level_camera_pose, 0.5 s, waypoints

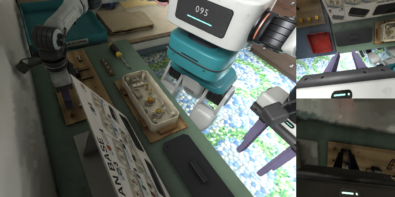R -241 556 463, 0 100 0, -48 0 88, 17. L 273 394 193, 0 100 0, -47 0 88, 50. Base. Camera 583, 7 74 67, 100 -9 0
R440639366500600500452500588017 L568599298500600500453500588050 B500500500

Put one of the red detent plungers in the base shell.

R440640366500600500452500588000 L568598298
